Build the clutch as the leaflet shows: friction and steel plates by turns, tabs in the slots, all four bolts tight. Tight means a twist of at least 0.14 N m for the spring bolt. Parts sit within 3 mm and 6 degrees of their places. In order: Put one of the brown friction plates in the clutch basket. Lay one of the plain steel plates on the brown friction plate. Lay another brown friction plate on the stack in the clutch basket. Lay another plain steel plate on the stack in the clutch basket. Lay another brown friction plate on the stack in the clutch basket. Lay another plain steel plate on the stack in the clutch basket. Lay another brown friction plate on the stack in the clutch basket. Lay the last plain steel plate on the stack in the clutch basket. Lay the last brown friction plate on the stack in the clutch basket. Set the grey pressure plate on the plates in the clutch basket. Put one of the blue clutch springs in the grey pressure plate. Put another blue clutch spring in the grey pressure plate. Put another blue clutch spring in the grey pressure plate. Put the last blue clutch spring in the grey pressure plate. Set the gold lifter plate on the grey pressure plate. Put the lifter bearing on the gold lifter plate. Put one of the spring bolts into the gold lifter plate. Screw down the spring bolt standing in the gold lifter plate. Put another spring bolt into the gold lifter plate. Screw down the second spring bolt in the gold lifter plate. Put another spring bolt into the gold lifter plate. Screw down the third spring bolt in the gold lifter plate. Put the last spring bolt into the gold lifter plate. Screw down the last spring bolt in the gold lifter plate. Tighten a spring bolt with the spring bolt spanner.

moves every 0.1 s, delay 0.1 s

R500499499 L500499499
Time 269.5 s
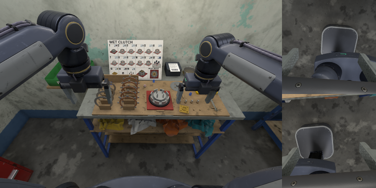C545 R549596340500600500600500502110e575534266 L454580326500600500600500502110e418533258

B501497500
B502489500
B504478499
B507467498
B509458498
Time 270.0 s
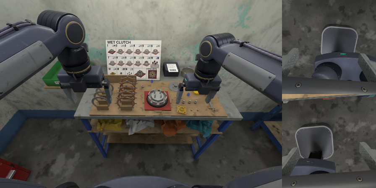C545 R549596340500600500600500502110e574534266 L455580326500600500600500502110e417533258

B511450498
B512442498
B513436497
B514433497
B514432497
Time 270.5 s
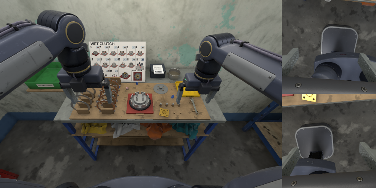C545 R549596340500600500600500502110e575534266 L454580326500600500600500502110e419533258

B514432497
L500500498 B513434497
B513439497
B512443498
B510453498
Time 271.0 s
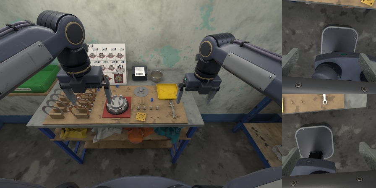C545 R549596340500600500600500502110e575534266 L454580326500600500600500502110e418533258

B508462498
B506472498
B503482499
hold
hold
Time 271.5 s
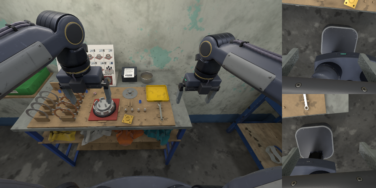C545 R548596340500600500600500502110e574534266 L454580326500600500600500502110e417533257

hold
hold
hold
hold
hold
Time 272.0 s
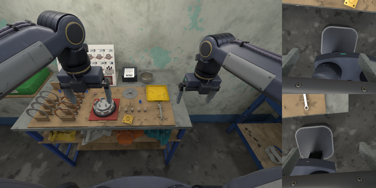C545 R549596340500600500600500502110e575534266 L454580326500600500600500502110e418533258

hold
R500497499 L500497499
R500490499e500491500 L500490499e500491500
R500481499e500482500 L500481498e500482500
R500474498e500477500 L500475498e500477500
R500473498e500478500 L500474498e500478501
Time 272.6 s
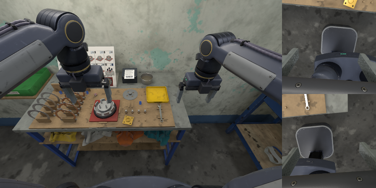C545 R549595340500600500600500502110e575535266 L454580326500600500600500502110e418534258

R500475499e500478500 L500475499e501478501
R500482499e500478501 L499481499e500478500
R500491499e500484500 L500490499e500484499
hold
hold
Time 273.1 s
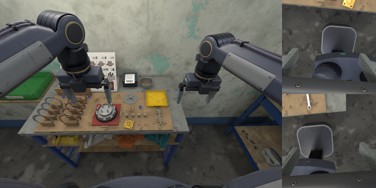C545 R549596340500600500600500501110e575534266 L454581326500600500600500502110e418533258

hold
hold
L484506505504505503460
L466514512509511507460
L451520517513516510460
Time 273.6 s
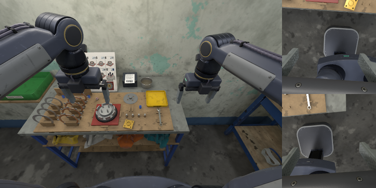C545 R549596340500600500600500502110e575534266 L450582328497600503600503497109e417533257

L444522520516520512460
L441523522517521513460
L442523522517521513466
R500499499 L442523523517522513500
L444522522518521514500
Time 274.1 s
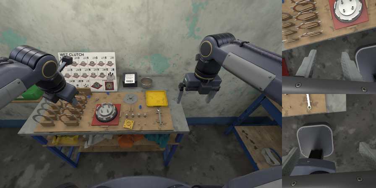C545 R549596340500600500600500502110e575534266 L421594339483593534590528467039e411536245

L448524521518520514500
L453525519518520514500
L458527517519519515500
L465527513519517515500
L477522508515513512500
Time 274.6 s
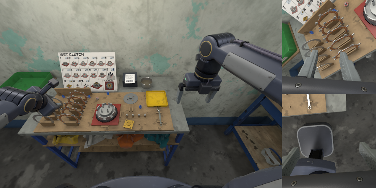C545 R549596340500600500600500502110e575534266 L398606349480574564567558453039e411538238

L488513504510508508500
L494509502507505505500
L496508502505504504500e514491518
L495509501505504505500e515491522
L494510502506504505500e509494522
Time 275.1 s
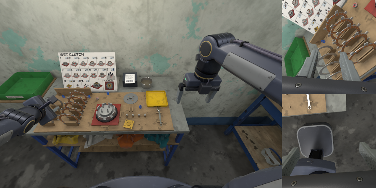C545 R549596340500600500600500502110e575534266 L391615352482559579550575456039e416535244

L493511501507505505500e501498523
L494519502511508508500e494501537
L494528502516510513500e485507558
L496534501519511516500e472520574
L500535499521511516500e458536576
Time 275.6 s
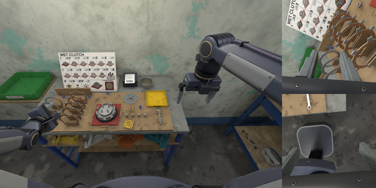C545 R549596340500600500600500502110e575534266 L388626354486539591530589467039e415534262

L503535498522511516500e451553574
L505534496521510515500
L505527496518508512500
L504519496513506508500
L504509498507503505500
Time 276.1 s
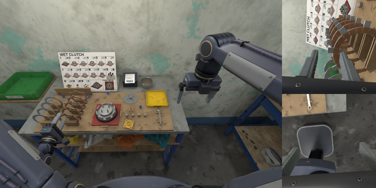C545 R549596340500600500600500502110e575534266 L389642353497504600503600496039e394559295

L503502499
hold
hold
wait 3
L501498499
hold
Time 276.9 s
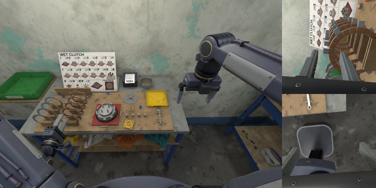C545 R549596340500600500600500502110e575534266 L390644353498500600500600500039e390566299

hold
hold
L500500507
L499500514
L500500515
L500499510
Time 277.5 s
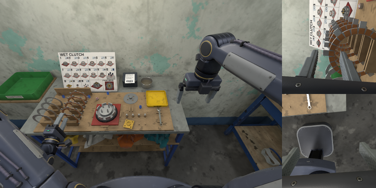C545 R549596340500600500600500502110e575534266 L390644356498500600500600500039e391566300

L500499505
L500499501
hold
L500499499500500500474
L500499499
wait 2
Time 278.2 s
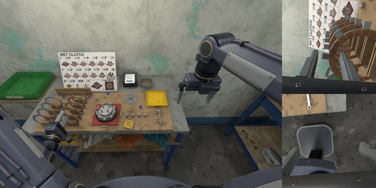C545 R549596340500600500600500502110e575534266 L389644359498500600500600500039e392566301

hold
hold
hold
hold
L501484499
L501468499
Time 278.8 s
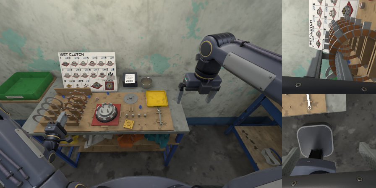C545 R549596340500600500600500502110e575534266 L389644359498500600500600500023e392566301

L503457500499501500500
L507460502495501500500
L518477508486501501500
L529498513477502501500
L536512516471502501500
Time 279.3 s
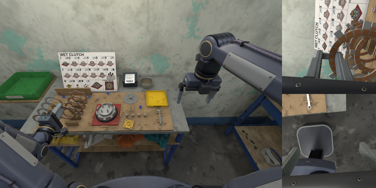C545 R549596340500600500600500502110e575534266 L392628361499509600500600491023e403547286

L535517515470502501500
L535518513470502501500
L534518513469502501500
L535518515469502501500
L535518517469501501500
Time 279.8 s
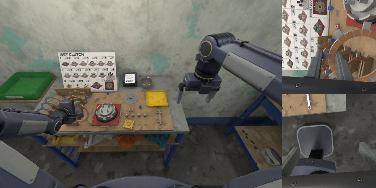C545 R549596340500600500600500502110e575534266 L410636369503557582497582443023e414537277

L533518520470499501500e492514531
L534517523470498501500
L537518527470498500500
L535517530471497500500
L530519529475497500500
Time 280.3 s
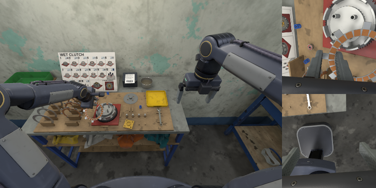C545 R549596340500600500600500502110e575534266 L427644380502589545497545411023e414545296

L523520524482497501500
L513520514490498501500
L505518505496499501500
L500510500
L499503499500500500500
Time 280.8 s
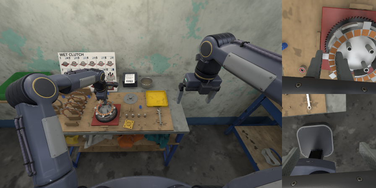C545 R549596339500600500600500502110e575534265 L439655391500599513501513401023e421560317

hold
hold
hold
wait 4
L499503499
L499507499500499500500
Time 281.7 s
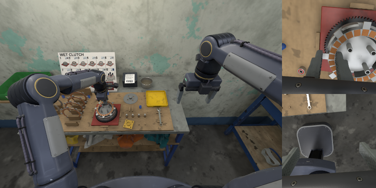C545 R549596340500600500600500502110e575534265 L439657392500599512501512401023e421561318

L499510499
L500508499500499500514
L500504499500500500507
L500501499500500500500
hold
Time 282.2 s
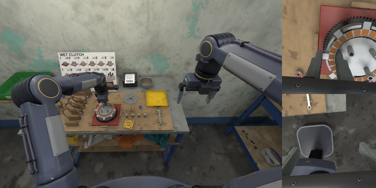C545 R549596340500600500600500502110e575534265 L438661392500599512502512401024e421562319

hold
hold
hold
hold
L500483499
L498468497501500500500
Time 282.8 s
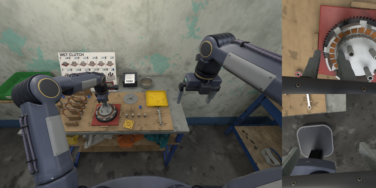C545 R549596340500600500600500502110e575534265 L438660392500599512502512401030e421563319

L489461491507501499500
L477468482515502499500
L465481475522502499500
L459493469527503498500
L455499466530503498500
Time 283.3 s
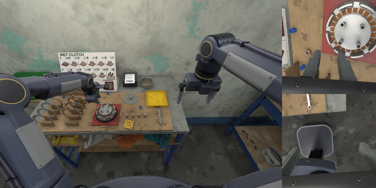C545 R549596340500600500600500502110e575534265 L428646384501594535500535406030e415549302

L457499466530503498503
L460498468529503498500
L459498469529503498500e472505467
L457497469529503499497e472510477
L455497468530503498500
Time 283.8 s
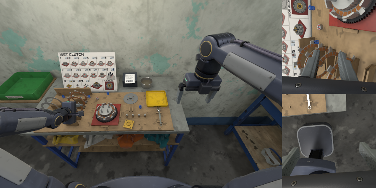C545 R549596340500600500600500502110e575533266 L406646368507563577497577437033e402544278

L448497469530501498500
L442499471528500498500
L437499477526498499500
L433501481523496500500
L435502488518495500500
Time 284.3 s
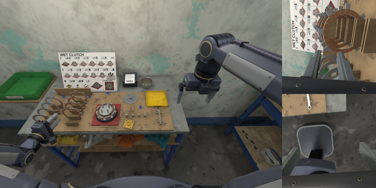C545 R549596340500600500600500502110e575534266 L380645354509523597499597477029e384557273

L439502493514494500500
L453501498510494500500
L468501500506495500500
L484500500503497500500
hold
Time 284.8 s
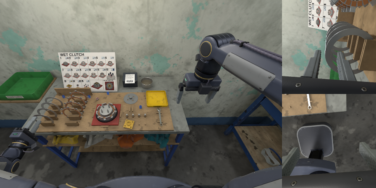C545 R549596340500600500600500502110e575534266 L353646351500501600500600499029e373573272

hold
hold
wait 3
L502498500
hold
hold
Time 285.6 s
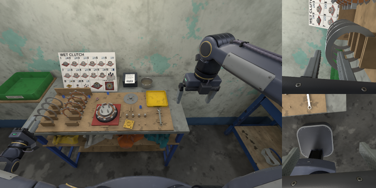C545 R549596340500600500600500502110e575534266 L352646352499500600500600500029e373573272

hold
L501499507
L501499515
L501499517
L500499512
hold
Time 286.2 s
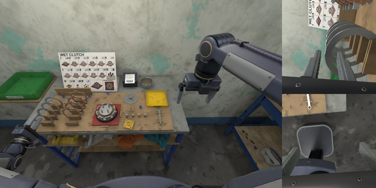C545 R549596340500600500600500502110e575534266 L352646356499500600500600500029e373574274

L501499501
hold
L501499499500500500478
hold
hold
hold
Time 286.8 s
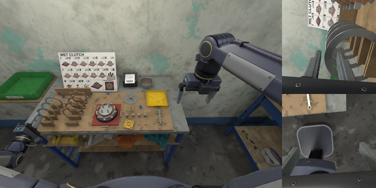C545 R549596340500600500600500502110e575534266 L352646358499500600500600500021e373575275

hold
hold
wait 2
L501484499e505488493
L502467499499500500500
L507457498496499499500
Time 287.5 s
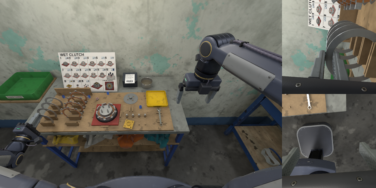C545 R549596340500600500600500502110e575534266 L352646358499500600500600500013e373573274

L515461499491497498500
L527477500483494496500
L537492500477491495500
L541502498474490494500
L543504497472490494500
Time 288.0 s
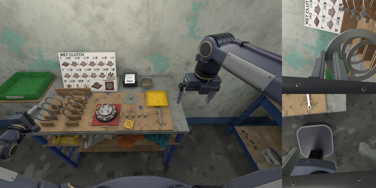C545 R549596340500600500600500502110e575534266 L361630359491522597506597478013e391550269

L543505496471490494500
L540506496472491494500
L531505497479494495500
L524504499485496497500
L519504501489498498500
